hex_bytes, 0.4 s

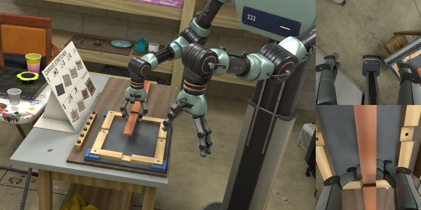R -5 802 1449, -1 100 1, -100 -1 9, 27, tips 0 -22 145, 12 22 146, -12 22 146. L 148 552 909, 0 100 0, -72 0 70, 126, tips 0 75 145, 12 -74 147, -12 -74 147. Base. Camera 891, 6 45 89, 99 -13 0

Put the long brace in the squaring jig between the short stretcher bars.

C2476186C800800800E5C8008008008008008008008008008037FB802800800800000800800800800800800800800800800800800
